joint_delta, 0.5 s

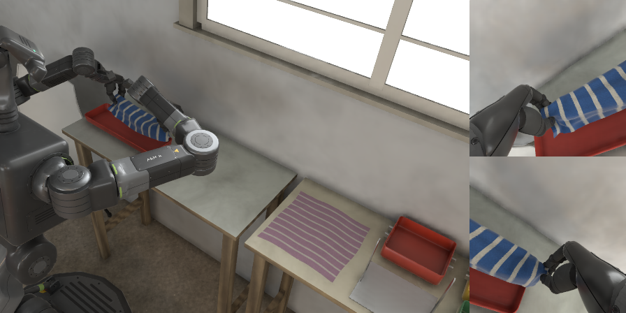R joints 98 26 -83 104 53 -92 81, 550 -58 882, -1 -1 -100, 99 -11 0, 0, tips 15 37 124, 24 48 125, 6 46 124, -10 43 56, -22 42 51. L joints 71 41 -47 111 44 -97 52, 554 199 884, 0 -1 -100, -100 -6 0, 0, tips 16 -38 124, 24 -55 125, 6 -52 125, -10 -43 56, -22 -42 51. Torso joints 180. Base. Camera -317 -886 1757, 65 41 -64, 58 -81 7

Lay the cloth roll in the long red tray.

Rt501516494i497491496m499493496r500500500l500500500 L500500500500500500500499t501484494i498508497m499508496r499500500l501501500 B500511500
